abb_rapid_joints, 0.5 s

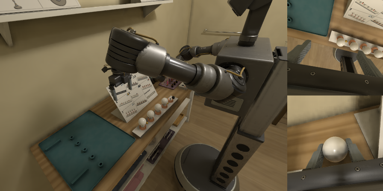R joints 76 17 -126 64 -4 -44 -52, 782 -198 38, 88 -3 -47, -3 -100 0, 51. L joints 127 42 -120 99 -82 26 141, 521 360 323, 0 0 -100, 0 -100 0, 110. Torso joints 761. Base. Camera 65 755 722, 50 -63 -59, -81 -58 -7
T_ROB_R: MoveAbsJ [76.5,17.0,-126.2,64.3,-3.7,-43.5,-52.2], vmax, fine, tool0;
T_ROB_R: g_MoveTo 50.8;
T_ROB_L: MoveAbsJ [127.1,41.8,-120.1,98.6,-82.4,25.9,141.3], vmax, fine, tool0;
T_ROB_L: g_MoveTo 110.0;
Set_torso [761.3];
Set_base [0.0,0.0,0.0];

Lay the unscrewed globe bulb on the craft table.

T_ROB_R: MoveAbsJ [74.8,16.0,-126.8,61.7,-2.3,-42.7,-52.4], vmax, fine, tool0;
T_ROB_R: g_MoveTo 47.0;
